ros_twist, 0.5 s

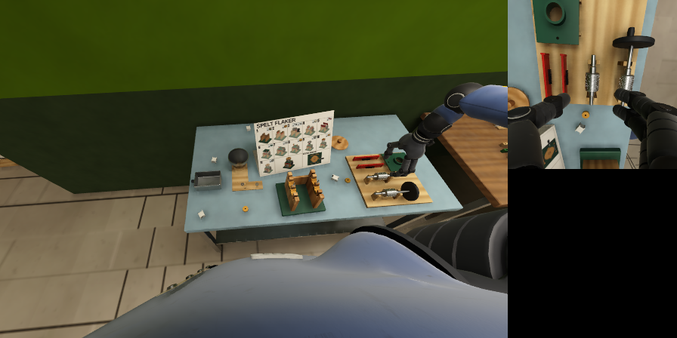R 478 -755 163, -1 1 -100, -99 13 1, 74, tips 0 -49 176, 15 47 178, -15 47 178. Base. Camera 122 -26 894, 53 -10 -84, -20 -98 -1

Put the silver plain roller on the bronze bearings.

twist: {linear: {x: 0.001, y: -0.008, z: -0.055}, angular: {x: 0.01, y: 0.00, z: 0.02}}
gripper: {position: 0.074}
thumb: {thumb_x: 0.000, thumb_y: 0.000, thumb_z: 0.000}
index: {index_x: 0.000, index_y: 0.000, index_z: 0.000}
middle: {middle_x: 0.000, middle_y: 0.000, middle_z: 0.000}
cmd_vel: {linear: {x: 0.000, y: 0.000}, angular: {z: 0.000}}
